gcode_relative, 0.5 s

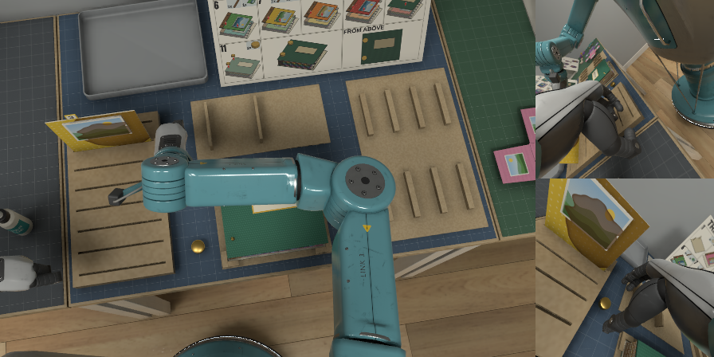R 541 -23 59, 0 -1 -100, 100 -7 0, 74, tips 15 3 126, 23 94 127, 5 89 128. L 345 227 94, 0 0 -100, -1 100 0, 23, tips 16 -20 106, 17 -73 107, 6 -44 74. Base. Camera 199 -143 979, 29 -4 -95, -14 -99 0

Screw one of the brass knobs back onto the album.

T1 G91 G1 X-0.2 Y0.7 Z-0.7 A0.0 B0.0 C0.0 S96.0
T1 M100 (thumb) 0.0 2.9 0.3
T1 M100 (index) 0.3 -0.2 0.2
T1 M100 (middle) 0.0 2.3 -0.7
T2 G91 G1 X0.0 Y0.0 Z0.0 A0.0 B0.0 C0.0 S23.2
